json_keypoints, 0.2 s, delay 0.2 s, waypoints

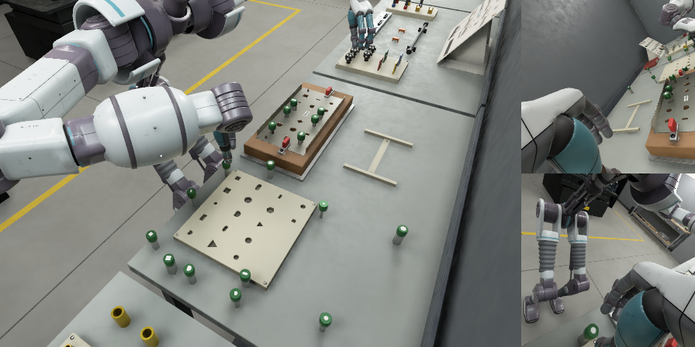R 441 -177 944, 1 1 -100, -63 78 1, 35, tips 21 30 153, 33 86 155, 9 86 154. L 522 484 1029, 29 -29 -91, -64 65 -41, 50, tips 21 -23 154, 30 -93 154, 6 -93 154. Base. Camera 925 -700 1567, -41 57 -71, 82 58 0
{"right": {"points": [440.0, -178.9, 1064.3, 458.0, -198.6, 944.0, 423.2, -155.7, 944.5], "thumb": [21.3, 30.2, 152.9], "index": [33.3, 85.5, 154.7], "middle": [8.5, 86.2, 154.0]}, "left": {"points": [487.0, 518.3, 1138.1, 499.8, 506.4, 1014.4, 544.3, 461.0, 1043.0], "thumb": [20.6, -23.2, 153.5], "index": [30.1, -93.2, 154.4], "middle": [6.1, -93.4, 154.2]}, "base": [0.0, 0.0, 0.000]}

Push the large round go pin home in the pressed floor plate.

{"right": {"points": [440.5, -181.4, 1048.4, 458.4, -202.8, 928.4, 422.8, -160.1, 928.4], "thumb": [21.4, 29.9, 152.9], "index": [34.0, 85.0, 154.5], "middle": [8.5, 86.3, 153.9]}, "left": {"points": [488.3, 519.1, 1138.2, 500.5, 507.0, 1014.5, 544.7, 461.6, 1042.7], "thumb": [20.8, -23.1, 153.5]}, "base": [0.1, -0.4, 0.000]}
